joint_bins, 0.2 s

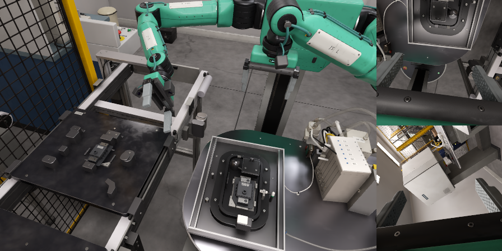R joints 86 72 -89 105 20 -15 1, 731 -366 1205, 93 34 -14, -25 30 -92, 110. L joints 93 -1 -65 76 86 -115 77, 569 -101 1241, 0 0 -100, 0 -100 0, 110. Torso joints 705. Camera 1196 -117 1681, -67 -23 -70, -32 95 -1

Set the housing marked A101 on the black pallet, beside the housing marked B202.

146 122 100 117 94 167 101 255 128 128 128 128 128 128 128 255 128
